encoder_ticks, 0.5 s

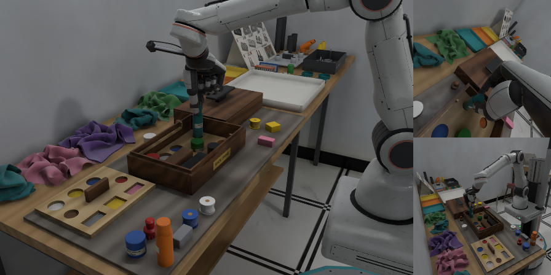R joints -10 14 94 -64 90 74, 622 -37 124, -1 1 -100, 18 -98 -1, 9, tips 22 45 176, 22 87 178, 9 64 89, -14 61 79, -31 59 72. Torso joints 355. Camera 150 904 536, 38 -81 -44, -90 -43 1
1938,2209,3119,1316,3070,2889,9,22,45,176,22,87,178,9,64,89,-14,61,79,-31,59,72,355

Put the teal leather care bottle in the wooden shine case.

1938,2210,3121,1317,3066,2893,0,23,56,173,24,77,175,9,64,89,-15,60,80,-30,59,72,355
